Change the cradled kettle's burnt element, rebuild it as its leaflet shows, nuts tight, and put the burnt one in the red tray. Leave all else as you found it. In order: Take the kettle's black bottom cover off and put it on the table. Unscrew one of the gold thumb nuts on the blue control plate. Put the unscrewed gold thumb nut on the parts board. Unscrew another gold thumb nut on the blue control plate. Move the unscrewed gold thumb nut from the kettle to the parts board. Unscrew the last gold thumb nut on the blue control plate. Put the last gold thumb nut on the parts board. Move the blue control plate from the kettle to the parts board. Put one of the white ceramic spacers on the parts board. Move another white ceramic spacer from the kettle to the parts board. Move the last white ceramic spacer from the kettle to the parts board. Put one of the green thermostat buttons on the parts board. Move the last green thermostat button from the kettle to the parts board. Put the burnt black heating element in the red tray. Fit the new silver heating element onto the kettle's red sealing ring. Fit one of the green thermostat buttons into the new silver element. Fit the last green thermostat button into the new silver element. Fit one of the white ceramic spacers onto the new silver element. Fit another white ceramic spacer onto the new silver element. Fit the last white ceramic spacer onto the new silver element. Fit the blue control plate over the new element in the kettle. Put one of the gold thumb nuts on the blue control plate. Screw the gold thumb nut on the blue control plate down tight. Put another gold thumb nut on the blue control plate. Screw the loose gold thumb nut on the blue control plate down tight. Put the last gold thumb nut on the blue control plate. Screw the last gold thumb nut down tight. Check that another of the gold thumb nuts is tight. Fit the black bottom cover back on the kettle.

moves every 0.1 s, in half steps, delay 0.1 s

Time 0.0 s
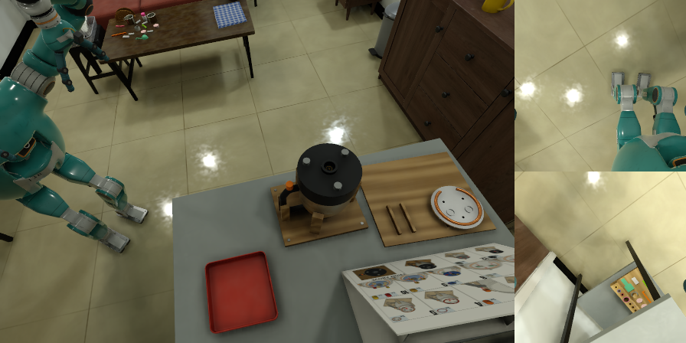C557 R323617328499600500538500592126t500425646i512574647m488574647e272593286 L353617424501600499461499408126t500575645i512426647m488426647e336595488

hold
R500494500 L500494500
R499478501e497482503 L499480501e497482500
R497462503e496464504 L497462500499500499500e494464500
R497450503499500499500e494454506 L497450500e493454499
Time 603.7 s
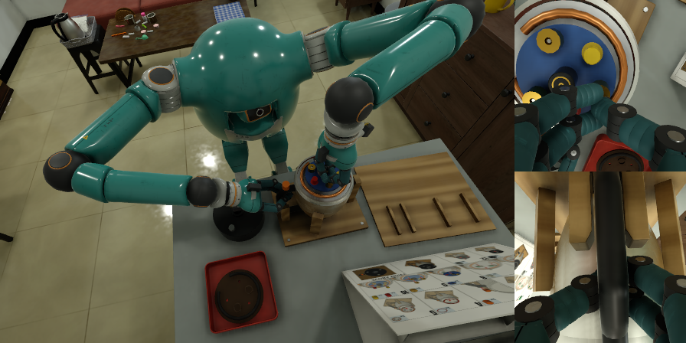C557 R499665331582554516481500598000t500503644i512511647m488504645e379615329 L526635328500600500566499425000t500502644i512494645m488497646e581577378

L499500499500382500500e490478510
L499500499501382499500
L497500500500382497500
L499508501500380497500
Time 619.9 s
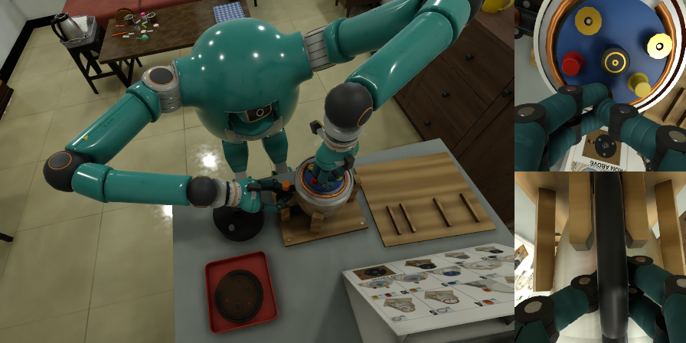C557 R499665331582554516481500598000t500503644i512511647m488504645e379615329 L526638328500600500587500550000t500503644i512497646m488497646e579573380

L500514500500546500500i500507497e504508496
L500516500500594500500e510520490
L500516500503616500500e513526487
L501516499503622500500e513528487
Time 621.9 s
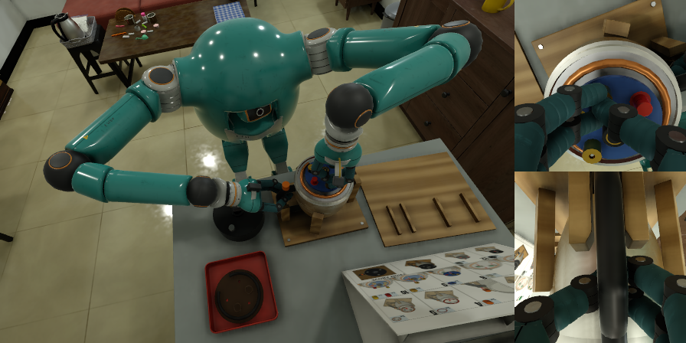C557 R499665331582555516481500598000t500503644i512511647m488504645e379615329 L526638328500600499409500541000t500503644i512497645m488496645e585591372

L496514499501622501500e502522490
L496514499501622501500e500522489
L496514499503622500500e500522489
L496514499503622500500e500522489
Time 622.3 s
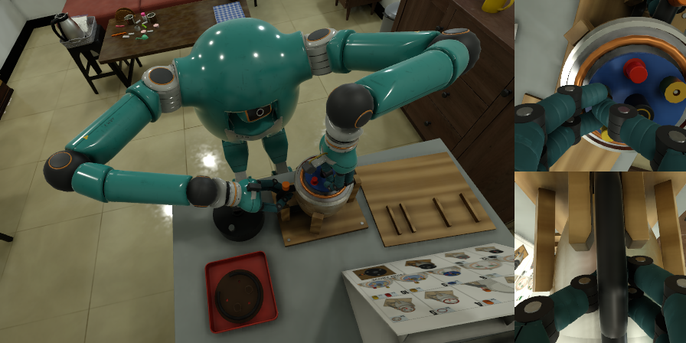C557 R499665331582555516481500598000t500503644i512511647m488504645e379615329 L526638328499600500463500593000t500503644i512497645m488496645e586593371

L497514500503622500500e500524489
L497514500501622501500e503524492
L497514500501622501500e501520493
L497510500501614499500e502526490
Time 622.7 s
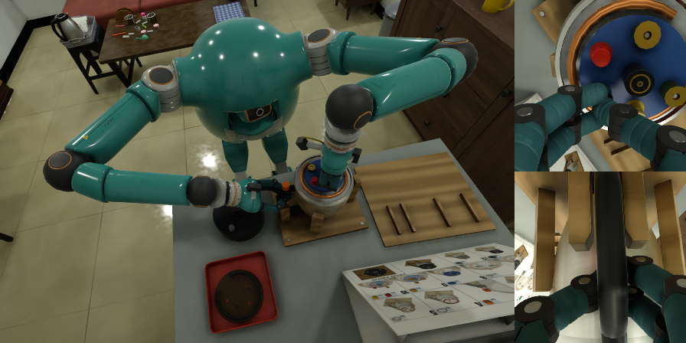C557 R499665331582554516481500598000t500503644i512511647m488504645e379615329 L526638328499600500559500581000t500503644i512497645m488497645e586598369

L499500499501572499500e496522487
L500488500501528499500
L500486500
hold
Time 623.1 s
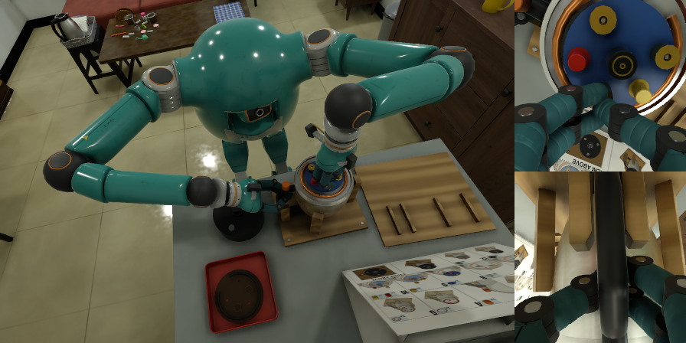C557 R499665331582554516481500598000t500503644i512511647m488504645e379615329 L526637328500600500581499558000t500503644i512497646m488497645e585600368

hold
hold
L499498501499450501500
L499496501499402501500
L499496501499384499500
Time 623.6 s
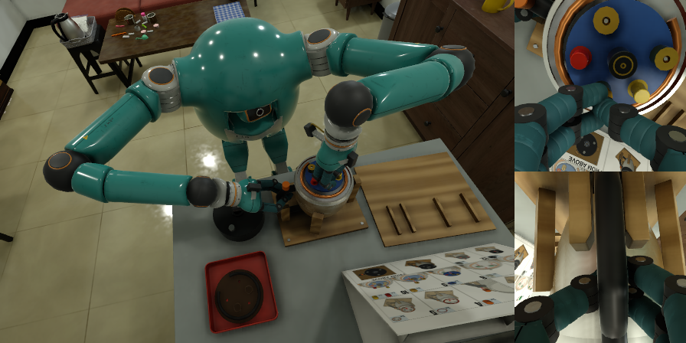C557 R499665331582554516481500598000t500503644i512511647m488504645e379615329 L526636328500600500572500569000t500503644i512497646m488497645e585599368

L499498499499382499500
L499500499500380500500e499482507
L499500499500380500500
L499500501500382500500e498478510
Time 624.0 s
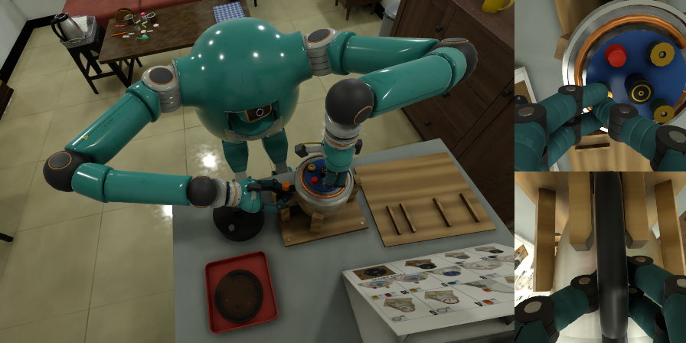C557 R499665331582554516481500598000t500503644i512511647m488504645e379615329 L526636328500600500493500600000t500503644i512497646m488497645e585596370

L497500500499382499500
L500500500499380499500
L497500500500380500500e499484507
L499500501500382500500
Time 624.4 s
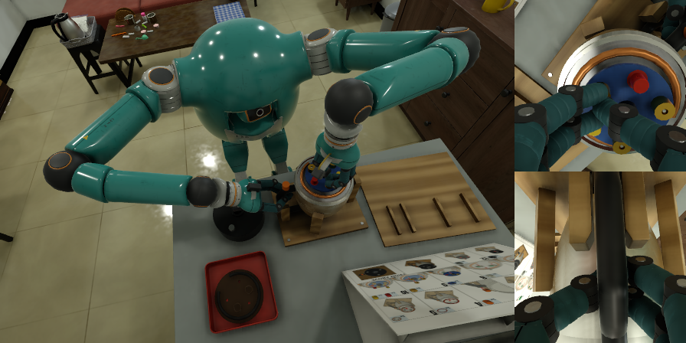C557 R499665331582554516481500598000t500503644i512511647m488504645e379615329 L526636328500600499412500547000t500503644i512497646m488497645e585591372

L499500499500382497500e497480508
L499500499500382497500
L497498500500380500500
L499500501500380500500e500482511
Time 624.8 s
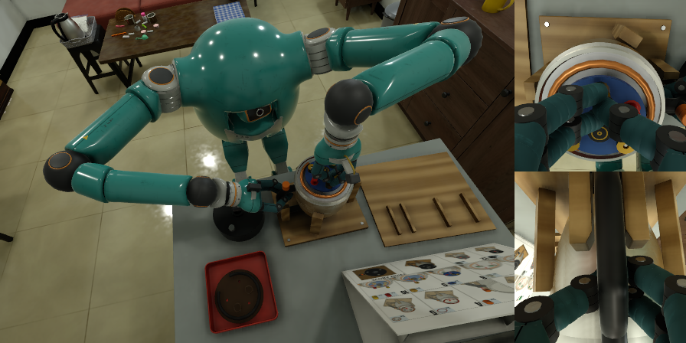C557 R499665331582554516481500598000t500503644i512511647m488504645e379615329 L526636328501600500404501472000t500503644i512497646m488497645e584588373

L500500500499382499500
L499500499499382499500
L499500499501382499500e494480508
L499500499500382500500
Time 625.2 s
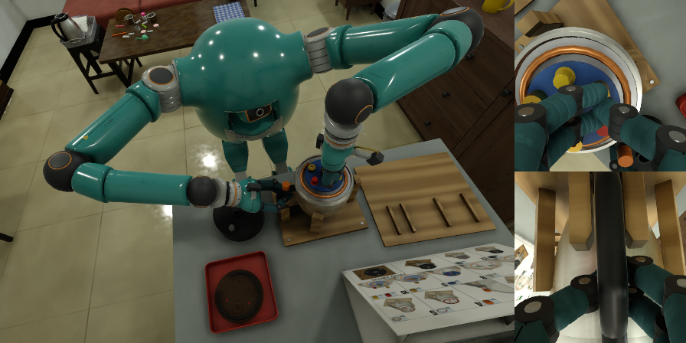C557 R499665331582554516481500598000t500503644i512511647m488504645e379615329 L526636328500600500462500408000t500503644i512497646m488497645e584585375

L497500500499382499500
L499500501501382499500e493480510
L499498501501382499500
L499500499499382499500
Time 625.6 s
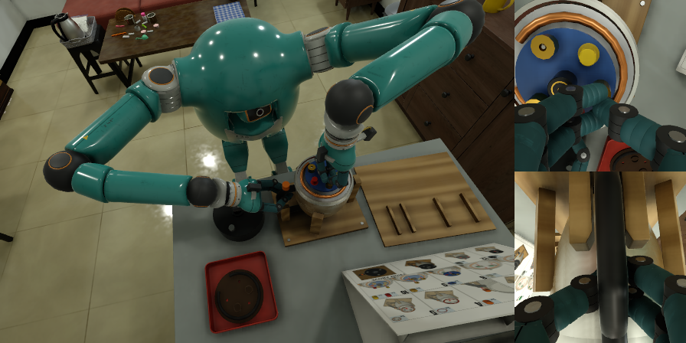C557 R499665331582554516481500598000t500503644i512511647m488504645e379615329 L526636328500600501557501418000t500503644i512497646m488497645e582579377

L499500499499380499500
L500500500501380499500e491476511
L497500500500382500500
L497506500499382499500
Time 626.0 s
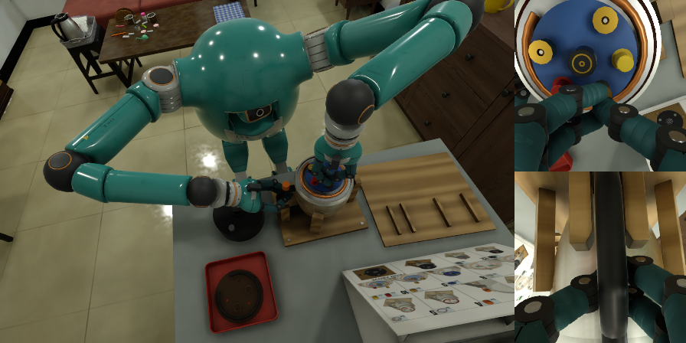C557 R499665331582554516481500598000t500503644i512511647m488504645e379615329 L526636328500600500600500493000t500503644i512497646m488497645e580575379

L500514500500390497500e489480508
L500520500501432499500e490484507
L497522500500482500500e496494501
L499520501500544500500e504508496
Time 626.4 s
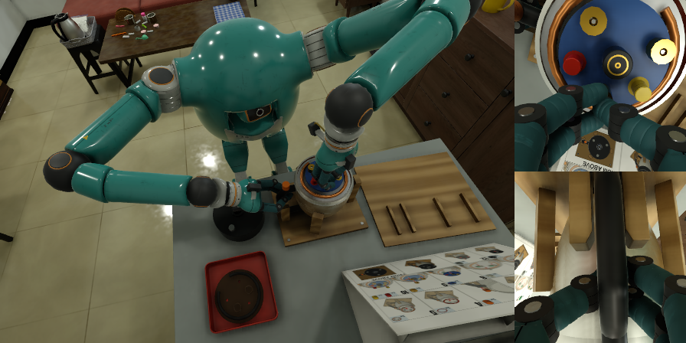C557 R499665331582554516481500598000t500503644i512511647m488504645e379615329 L525638328500600500585500552000t500503644i512498645m488497645e578572380

L499524501501594501500e511524489
L500526500503618500500e514530486
L500526500503622500500e513530485
L500524500503622500500e513530485
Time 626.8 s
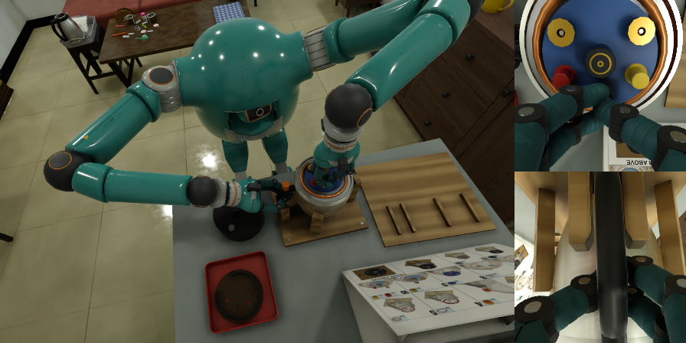C557 R499665331582554516481500598000t500503644i512511647m488504645e379615329 L525639328500600499599500489000t500503644i512498645m488497645e580575379

L501524499503620500500e511528486
L501524499501622501500e510528487
L500524497501622501500e510528487
L500524497503622500500e509528486
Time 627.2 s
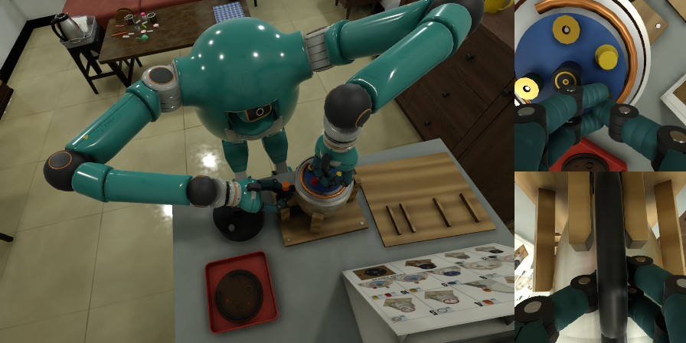C557 R499665331582554516481500598000t500503644i512511647m488504645e379615329 L525639329500600500563500422000t500503644i512498645m488497645e582578378

L500524497503622500500e509528486
L499524496501622501500e507526487
L497524497501622501500
L497524497500620500500t500496499i500505499m500503499
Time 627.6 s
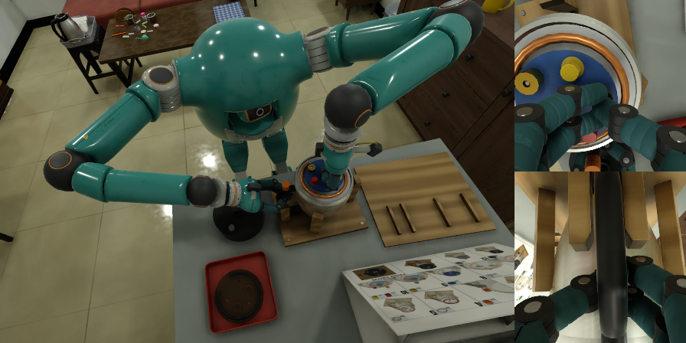C557 R499665331582555516481500598000t500503644i512511647m488504645e379615329 L526639329500600500468500405000t500502643i512497645m488497645e584583375

L497524497503620500500t500497500i500504500m500502500
L500524497503622500500e504526487
L500524497503622500500t500496499i500505499m500503499e506522492
L499526499503622500500e506522492
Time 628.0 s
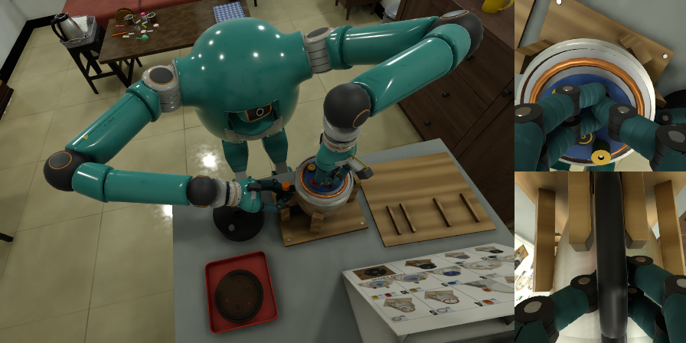C557 R499665331582554516481500598000t500503644i512511647m488504645e379615329 L525638328500600499407500464000t500502644i512496646m488497645e584587374

L499526499503622500500t500495498i500507498m500504499
L500524500503622500500t500494497m500505498
L500524500504622501500
L500524500504624501500i500508498e506526492
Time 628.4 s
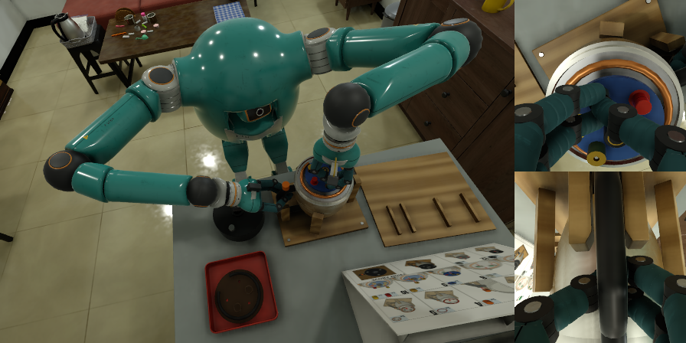C557 R499665331582554516481500598000t500503644i512511647m488504645e379615329 L525639328500600498413501550000t500502644i512496646m488497645e586591372

L499524501503624500500t500493497m500505498e503522492
L500524500501622499500m500505498e503522492
L500522500503620500500i500509496e504528490
L501522499503620500500e503524492
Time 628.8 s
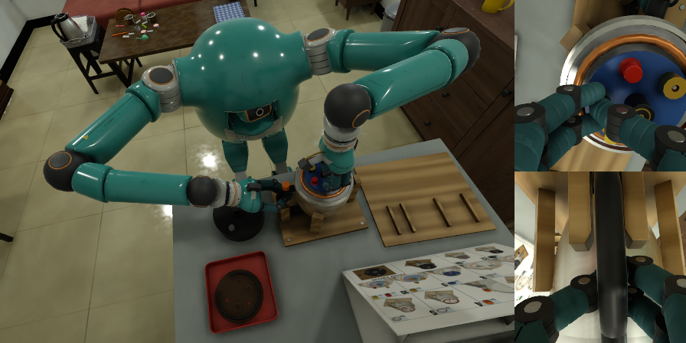C557 R499665331582554516481500598000t500503644i512511647m488504645e379615329 L525639328499600499485501599000t500500642i512496647m488498644e586595371

L501522499503622500500
L501522499501622499500
L501518499501614499500
L501502499501574499500
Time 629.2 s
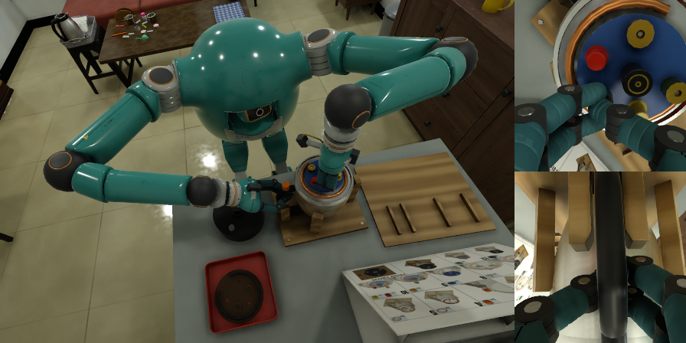C557 R499665331582554516481500598000t500503644i512511647m488504645e379615329 L525639328499600499567501575000t500500642i512496646m488498644e586599369

L503486500e496508493
L501484499
L500492500t500496498i500506497m500504498
Lm500504499
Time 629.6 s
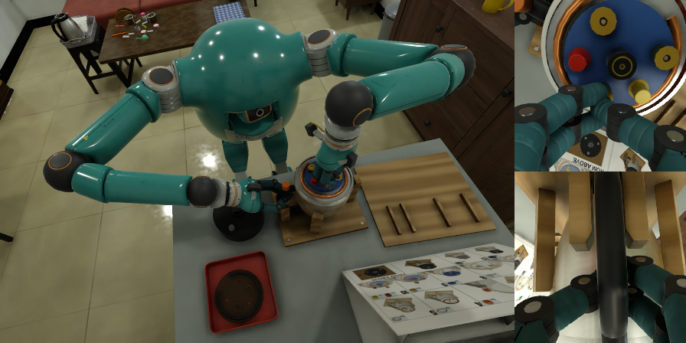C557 R499665331582555516481500598000t500503644i512511647m488504645e379615329 L525637328500600500581501559000t500501644i512497646m488497645e585599368

hold
hold
L499494499500474500500t500496498i500505497
L499488499500442500500t500500499i500501498m500500499
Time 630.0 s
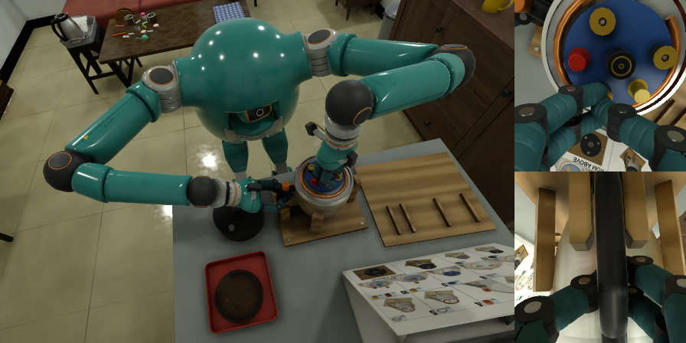C557 R499665331582555516481500598000t500503644i512511647m488504645e379615329 L525636328500600500576501565000t500502644i512497646m488497646e585599368

L500490500500418500500t500508501i500493500m500493500
L500496500499404501500t500515502i500488501m500488501e500482508
L497498500497398500500t500515502i500488501m500488501
L497498500497394500500
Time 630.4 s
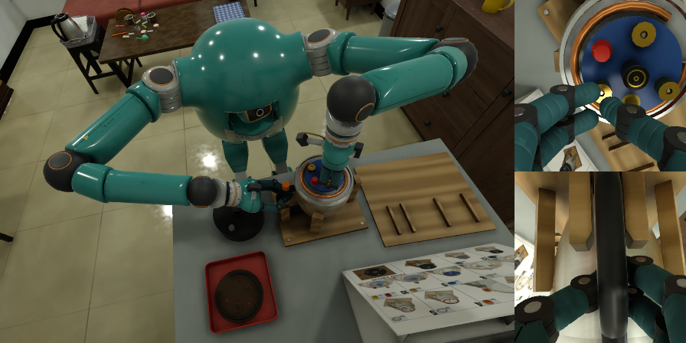C557 R499665331582554516481500598000t500503644i512511647m488504645e379615329 L525635328500600498518502598009t500514645i512488647m488487646e585596370

L499500501499394499500e499482507
L499500501499396499500t500501500
L497498500497396497500
L499498499499394499500e493480504
